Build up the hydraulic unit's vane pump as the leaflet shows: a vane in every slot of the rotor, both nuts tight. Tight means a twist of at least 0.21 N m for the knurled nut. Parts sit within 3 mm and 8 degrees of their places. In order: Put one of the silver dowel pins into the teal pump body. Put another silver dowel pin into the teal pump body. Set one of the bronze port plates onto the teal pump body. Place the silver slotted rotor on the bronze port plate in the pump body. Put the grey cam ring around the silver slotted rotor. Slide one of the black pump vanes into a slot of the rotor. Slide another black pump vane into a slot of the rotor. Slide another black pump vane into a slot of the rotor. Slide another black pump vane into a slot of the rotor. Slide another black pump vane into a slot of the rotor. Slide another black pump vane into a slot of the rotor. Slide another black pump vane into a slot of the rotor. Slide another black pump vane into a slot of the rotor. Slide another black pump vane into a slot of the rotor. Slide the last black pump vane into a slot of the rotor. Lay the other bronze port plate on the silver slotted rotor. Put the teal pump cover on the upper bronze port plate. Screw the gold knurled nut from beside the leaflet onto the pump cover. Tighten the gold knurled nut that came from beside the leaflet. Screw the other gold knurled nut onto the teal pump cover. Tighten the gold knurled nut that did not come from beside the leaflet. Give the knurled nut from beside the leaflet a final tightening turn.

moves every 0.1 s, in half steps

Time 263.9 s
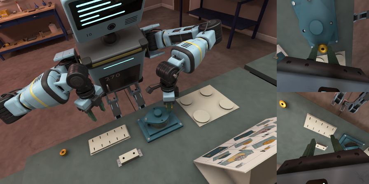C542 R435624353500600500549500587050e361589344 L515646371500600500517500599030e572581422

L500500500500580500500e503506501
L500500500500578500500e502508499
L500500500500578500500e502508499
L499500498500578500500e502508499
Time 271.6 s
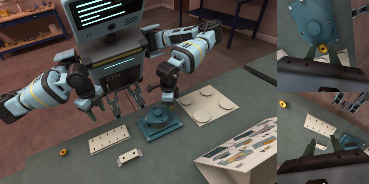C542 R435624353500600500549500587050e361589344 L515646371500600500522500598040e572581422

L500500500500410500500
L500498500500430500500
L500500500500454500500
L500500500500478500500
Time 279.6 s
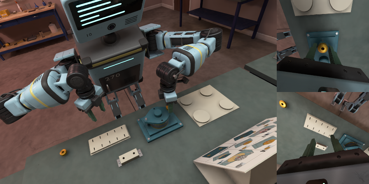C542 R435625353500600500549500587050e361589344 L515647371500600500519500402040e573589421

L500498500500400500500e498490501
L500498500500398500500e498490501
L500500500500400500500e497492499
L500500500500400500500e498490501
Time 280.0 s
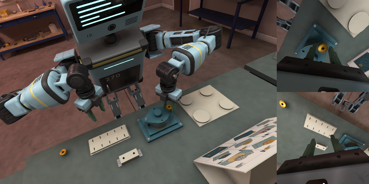C542 R435625353500600500549500587050e361589344 L515647371500600500575500434040e573587422

L500500500500398500500
L501502502500400500500
L500500500500400500500
L500500500500400500500e499486503
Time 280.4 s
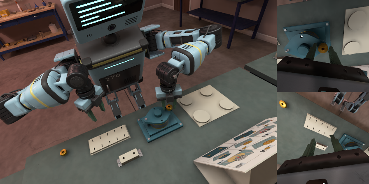C542 R435624353500600500549500587050e361589344 L515647371501600500599499513040e573586422

L500500500500400500500
L500500500498400501500
L500500500500398500500
L500500500500400500500e499486503
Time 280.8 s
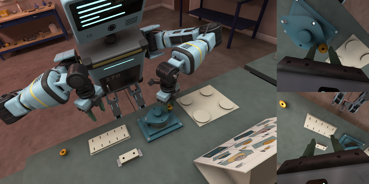C542 R435624353500600500549500587050e361589344 L515647371500600500570500571040e572584422

L500500500500400500500e496484501
L498500501500400500500e499486503
L500500500500400500500e498490501
L499498498498410501500e499490503
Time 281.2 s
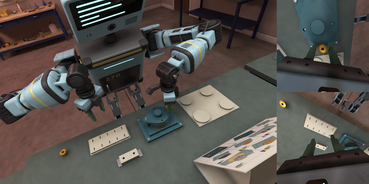C542 R435624353500600500549500587050e361589344 L514647372500600500503500600040e572581422

L500502500500428500500e498492501
L500500500500452500500
L500498500
L501500502500496500500
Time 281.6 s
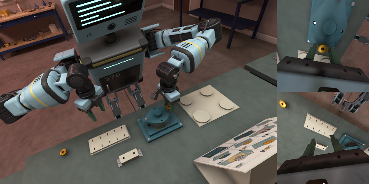C542 R435624353500600500549500587050e361589344 L514647371500600500458500591040e571580422

L500500500
L500500500500500500460
hold
hold
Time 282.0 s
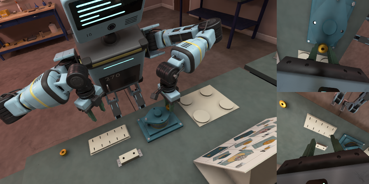C542 R435625353500600500549500587050e361589344 L515647371500600500457500590030e571580422

hold
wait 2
L500500500500516500500
L500500500500534500500
L498500501500552500500
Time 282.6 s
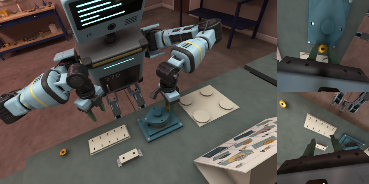C542 R435624353500600500549500587050e361589344 L515647371500600500469500595030e572580422

L498500501500568500500
L500500500500574500500e500502500
L500500500500576500500
L500500500500576500500
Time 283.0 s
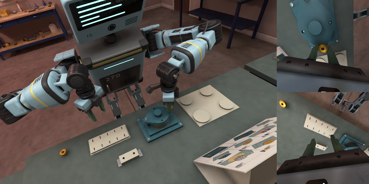C542 R435625353500600500549500587050e361589344 L515647371500600500521500598030e572582422

L500500500500576500500
L500500500500574500500
L500500500500574500500e499504498
L499500498500576500500e499502498
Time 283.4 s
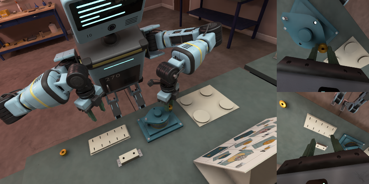C542 R435624353500600500549500587050e361589344 L515647372500600500570500571030e572584422

L499500498500576500500e499504498
L499500498500574500500
L499500498500576500500
L499500498500576500500
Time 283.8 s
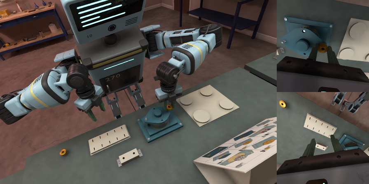C542 R435624353500600500549500587050e361589344 L515647372500600500598500522030e573586422

L499500498500574500500e499502498
L499500498500558500500
L497500499500542500500
L497500499500524500500
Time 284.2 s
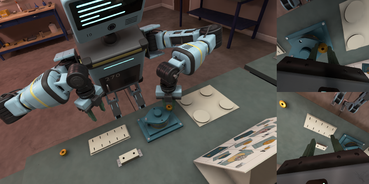C542 R435624353500600500549500587050e361589344 L515647372500600500598500481030e573586422

hold
hold
hold
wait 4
L497500499500508500500
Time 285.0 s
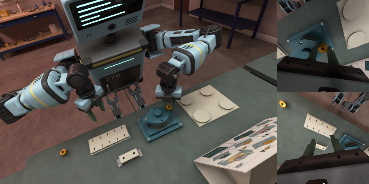C542 R435624353500600500549500587050e361589344 L515647372500600500597500474030e573587422

L497500499500520500500
L497500499500534500500
L497500499500544500500
L497500499500548500500
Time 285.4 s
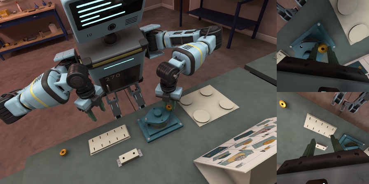C542 R435624353500600500549500587050e361589344 L515647372500600500588500452030e573588422

L497500499500548500500e499500498
L497500499500548500500e499498498
L497500499500548500500e499500498
L497500499500550500500
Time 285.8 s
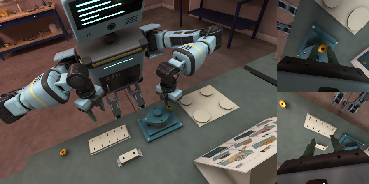C542 R435625353500600500549500587050e361589344 L515647372500600500565500424030e573588422

L497500499500550500500
L497500499500548500500
L497500499500546500500
L497500499500538500500
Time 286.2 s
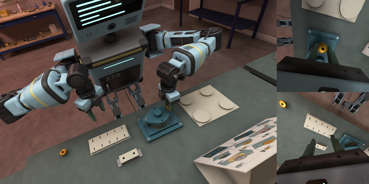C542 R435624353500600500549500587050e361589344 L515647371500600500533500406030e573589422

L497500499500526500500
L497500499500514500500
hold
hold
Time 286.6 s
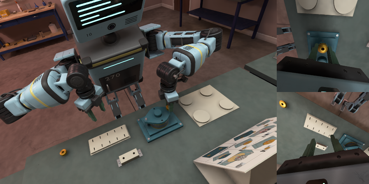C542 R435624353500600500549500587050e361589344 L515647371500600500521500402030e573590422

hold
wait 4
L496500500500510500500
L496500500500522500500e499494498
L496500500500534500500
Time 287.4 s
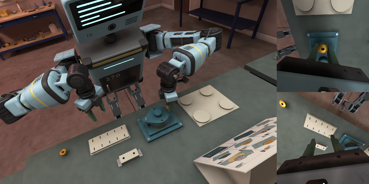C542 R435625353500600500549500587050e361589344 L515647371500600500510500400030e573590422

L497500499500544500500
L497500499500548500500
L496500500500548500500
L497500499500548500500
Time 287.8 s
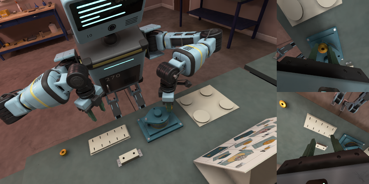C542 R435624353500600500549500587050e361589344 L515647371500600500475500403030e573591421

L497500499500548500500e500498500
L497500499500548500500
L498500501500548500500
L498500501500550500500
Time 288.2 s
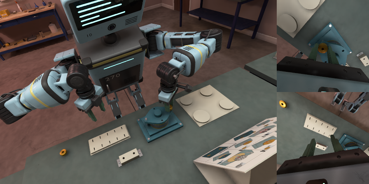C542 R435625353500600500549500587050e361589344 L515647371500600500442500419030e573591421

L498500501500548500500
L498500501500538500500
L498500501500526500500
L498500501500514500500
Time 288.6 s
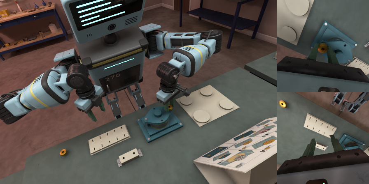C542 R435625353500600500549500587050e361589344 L515647371500600500423500436030e574592421

hold
hold
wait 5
L498500501500510500500
L498500501500522500500e500496500
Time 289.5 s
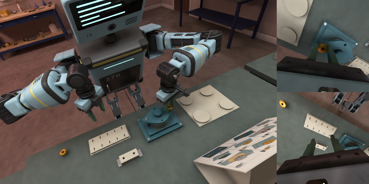C542 R435624353500600500549500587050e361589344 L515647371500600500421500439030e574592421

L498500501500536500500e500498500
L498500501500546500500
L498500501500548500500
L498500501500550500500
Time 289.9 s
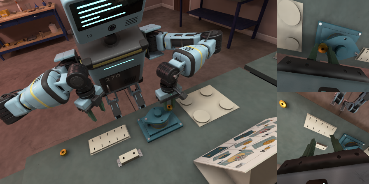C542 R435624353500600500549500587050e361589343 L515647371500600500406500466030e574593421

L498500501500550500500e500500500
L498500501500550500500e501496502
L498500501500550500500
L498500501500550500500
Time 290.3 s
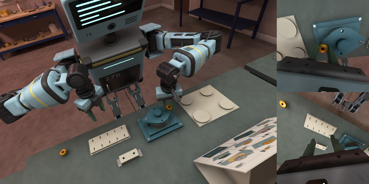C542 R435624353500600500549500587050e361588344 L515647371500600500400500503030e574593421

L498500501500548500500
L498500501500548500500
L498500501500550500500
L498500501500548500500
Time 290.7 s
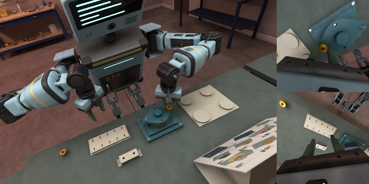C542 R435625353500600500549500587050e361589344 L515647371500600500408500539030e574594421

L498500501500540500500e500496500
L498500501500528500500
L498500501500516500500
hold
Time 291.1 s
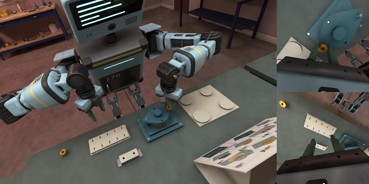C542 R435625353500600500549500587050e361589344 L515647371500600500418500558030e574594421

hold
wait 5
L498500501500498500515
L498500501500498500510
hold
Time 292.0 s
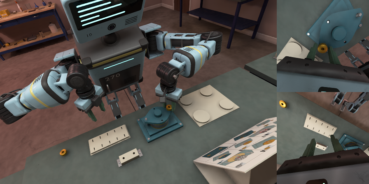C542 R435624353500600500549500587050e361589344 L515647371500600500419500559037e574594421

hold
L500500500500498500500
L500500500500482500500
L500500500500460500500
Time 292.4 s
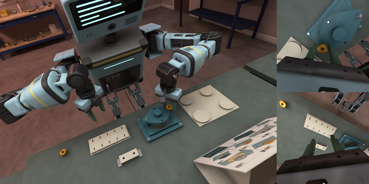C542 R435624353500600500549500587050e361589344 L514647371500600500416500554040e574594421

L500500500500432500500
L502500499500410500500e501492502
L502500499500402500500e501488502
L500498500500402500500e501492502
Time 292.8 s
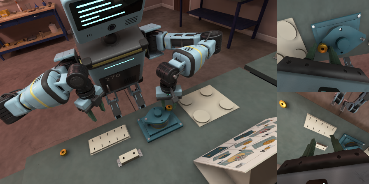C542 R435625353500600500549500587050e361589344 L515647371500600500400500496040e574593421

L500500500500400500500e501494502
L500498500500400500500e497492499
L500502500502400499500e500494500
L500500500500400500500e501494502
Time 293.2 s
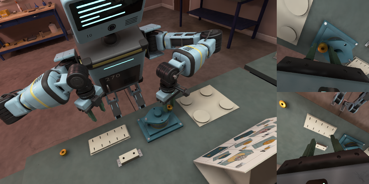C542 R435625353500600500549500587050e361589344 L515647371500600500423500436040e573591421

L500500500500398500500e501492502
L501502502500400500500e501494502
L500498500500400500500e497494499
L500498500500400500500e497492499
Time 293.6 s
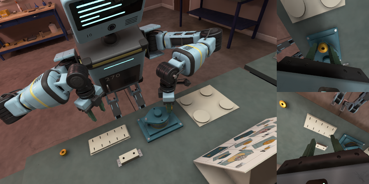C542 R435624353500600500549500587050e361589344 L515647371500600500488500401040e573590422

L500502500500400500500e500492500
L500502500500400500500e498492501
L499500498500398500500e497492499
L500500500500400500500e498490501
